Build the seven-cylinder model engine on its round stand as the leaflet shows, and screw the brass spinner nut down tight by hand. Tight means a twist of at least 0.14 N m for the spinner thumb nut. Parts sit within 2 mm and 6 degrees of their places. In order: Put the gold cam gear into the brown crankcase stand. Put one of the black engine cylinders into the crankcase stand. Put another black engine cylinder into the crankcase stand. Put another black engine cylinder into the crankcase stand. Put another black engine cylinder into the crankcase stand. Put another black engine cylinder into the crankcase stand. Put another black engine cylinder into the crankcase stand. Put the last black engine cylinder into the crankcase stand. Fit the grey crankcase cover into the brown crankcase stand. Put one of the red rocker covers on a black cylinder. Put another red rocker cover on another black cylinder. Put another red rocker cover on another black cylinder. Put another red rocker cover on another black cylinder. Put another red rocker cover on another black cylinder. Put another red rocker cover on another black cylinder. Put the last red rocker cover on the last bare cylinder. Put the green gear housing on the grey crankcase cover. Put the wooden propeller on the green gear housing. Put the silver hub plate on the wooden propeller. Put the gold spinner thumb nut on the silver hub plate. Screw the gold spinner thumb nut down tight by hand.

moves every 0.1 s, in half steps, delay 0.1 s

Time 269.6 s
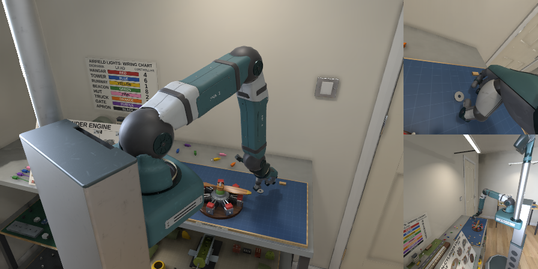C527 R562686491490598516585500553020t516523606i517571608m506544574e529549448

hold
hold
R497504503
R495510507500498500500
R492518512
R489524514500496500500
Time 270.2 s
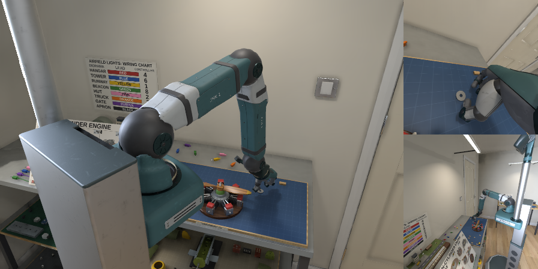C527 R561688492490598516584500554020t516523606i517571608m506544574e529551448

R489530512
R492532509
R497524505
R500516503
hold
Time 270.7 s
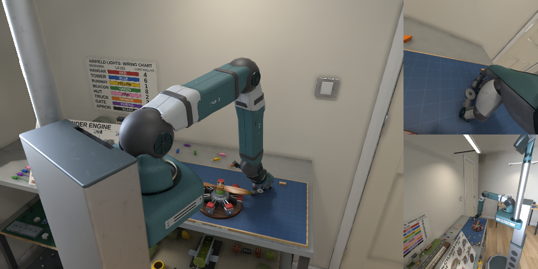C527 R559694494489598516583500555020t516523606i517571608m506544574e528558451

hold
Rt501505500i500494500
R500502500t501506501i500498500
Rt501503500i501498500m500500499
Rt500504499i500498499m500500497
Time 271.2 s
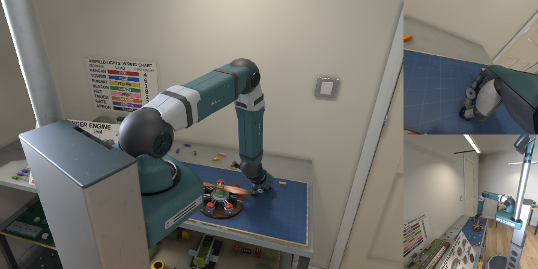C527 R559694494489598516583500555016t517525606i517568607m506544574e528558451

Rt500503499
Rm500500497
Rt500502500i500498500m500500497
R502500499t500502500i500498500m500500497
R502494499i500498500m500500497
R500486500t500503500i500498500m500500497
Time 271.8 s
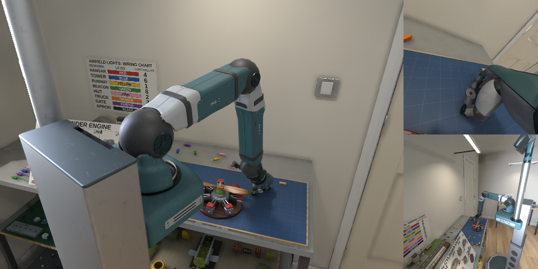C527 R559694494489598516583500555011t517528605i518565607m506544569e529558451

R497470500m500500497
R496454498t501502500m500501498
R488442495500498500500m500501500
R473438489500496500500m500500502
R455442483500494500500
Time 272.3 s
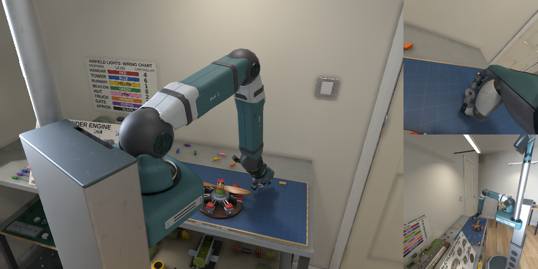C527 R558686494490598516583500556010t518530606i518565607m506544565e527550450

R440450477500494500500
R426462470500492500500
R418468466498490501500t500502499i501497499
R412470466498490501500
R412472466498488501500t500503499m500500499
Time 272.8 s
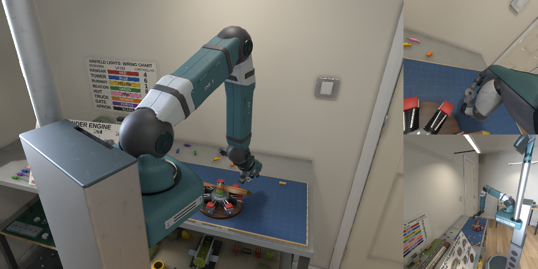C527 R543674487489598515579499561010t518530606i518565607m506544567e520536449

R412474466500488500500i500497499m500500498
R417478467500488500500
R429482473500490503500
R445490480498490501500t500504498m500501499
R464496488
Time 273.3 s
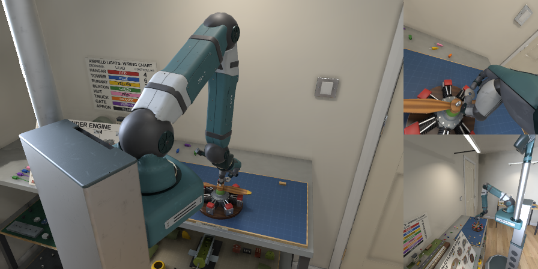C527 R522667478487598514573499568010t518530606i518564607m506544566e512528450

R478502495500496500500t500503499
R489502499t499502499i500498499m500499501
Rm500499502
hold
Rt500502499m500500502
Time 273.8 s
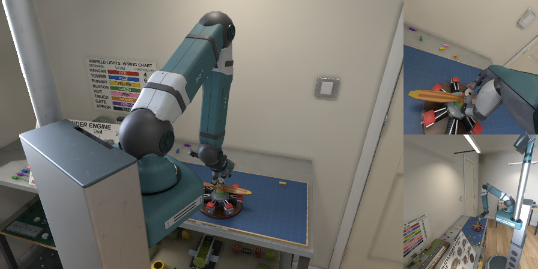C527 R517667476487598514570500571010t517530606i518565608m506544566e510528452

R500500500501502502500
R499504498504508505500
R500508497508512506500
R502508499507510505500
R500506500
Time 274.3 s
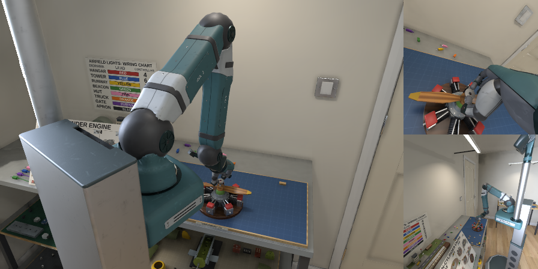C527 R517667476485598516573500568010t517530606i518565607m506544568e510530452

R500504500
R500504500
R503504500
R503504500
hold
